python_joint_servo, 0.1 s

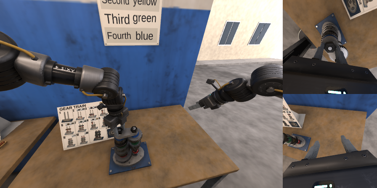R joints 139 76 -121 123 -61 3 -65, 511 -412 1115, 59 26 -76, 40 -92 0, 70. L joints 124 2 -116 101 -58 29 55, 478 27 1046, 0 -1 -100, 71 -70 0, 35. Torso joints 727. Base. Head -11 30. Camera 138 -18 1448, 85 -17 -50, -20 -98 0
right.servo_j([2.433, 1.333, -2.119, 2.140, -1.068, 0.044, -1.131])
right.gripper.move(0.070)
left.servo_j([2.164, 0.034, -2.029, 1.770, -1.018, 0.500, 0.963])
left.gripper.move(0.035)
torso.move(0.727)
base.move(0.000, 0.000, 0.000)
head.move(-0.199, 0.522)

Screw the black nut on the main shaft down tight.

right.servo_j([2.432, 1.332, -2.120, 2.137, -1.067, 0.045, -1.132])
left.servo_j([2.203, 0.008, -2.091, 1.770, -0.949, 0.527, 0.475])
left.gripper.move(0.013)
